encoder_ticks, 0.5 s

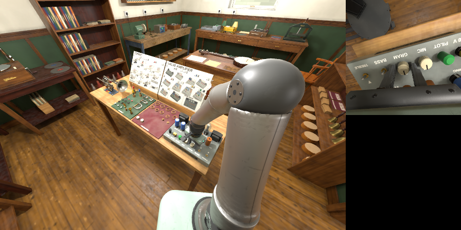R joints -7 18 4 135 -2 28 -124, 387 64 81, 0 0 -100, 69 73 0, 35. Torso joints 505. Head 5 46. Camera 13 156 718, 70 6 -72, 8 -100 0
1970,2251,2092,3580,2023,2361,634,35,505,2100,2569

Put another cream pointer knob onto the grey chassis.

1953,2218,2100,3543,2041,2431,681,35,505,2099,2569
